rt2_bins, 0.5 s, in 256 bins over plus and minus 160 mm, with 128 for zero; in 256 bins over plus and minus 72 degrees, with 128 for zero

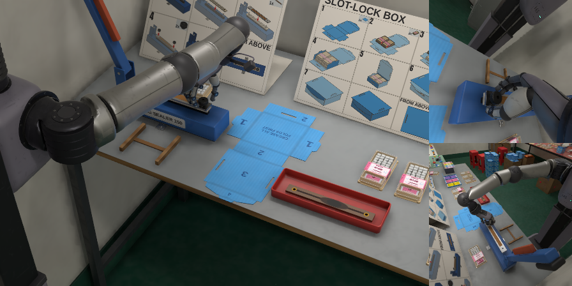R 544 -171 95, 0 1 -100, -81 58 1, 35, tips 13 15 104, 20 63 105, 5 63 105, -8 34 56. Camera -685 -938 1239, 64 39 -67, 49 -87 -3

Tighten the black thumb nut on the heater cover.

0 128 128 128 128 128 131 144 128 129 128 128 128 128 128 128 128 128 128 128
